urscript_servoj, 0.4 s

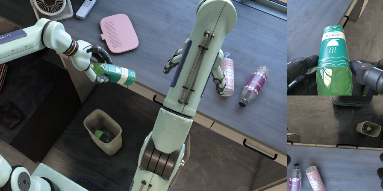R joints -30 42 -31 26 -74 164 -159, 617 -174 1172, 0 0 -100, 0 100 0, 152, tips 0 -92 177, 15 90 178, -15 90 178. L joints 36 13 47 103 -21 58 24, 584 161 994, 29 -46 -84, -86 -51 -1, 47, tips 0 35 176, 15 -35 177, -15 -35 177. Torso joints 339. Camera 134 -243 1940, 40 21 -89, 48 -88 1
servoj([-0.5154, 0.7281, -0.5366, 0.4607, -1.2939, 2.8582, -2.7722]) # right
rq_move(0) # right
set_thumb([0.000, -0.092, 0.177]) # right
set_index([0.015, 0.090, 0.178]) # right
set_middle([-0.015, 0.090, 0.178]) # right
servoj([0.6231, 0.2306, 0.8261, 1.8058, -0.3607, 1.0098, 0.4235]) # left
rq_move(176) # left
set_thumb([0.000, 0.035, 0.176]) # left
set_index([0.015, -0.035, 0.177]) # left
set_middle([-0.015, -0.035, 0.177]) # left
set_torso([0.339])

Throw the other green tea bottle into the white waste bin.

servoj([-0.5138, 0.7321, -0.5391, 0.4530, -1.3010, 2.8688, -2.7831]) # right
servoj([0.7006, 0.1305, 0.7955, 1.9944, -0.3712, 1.0372, 0.2492]) # left
rq_move(201) # left
set_thumb([0.000, 0.010, 0.168]) # left
set_index([0.015, -0.016, 0.173]) # left
set_middle([-0.015, -0.015, 0.172]) # left
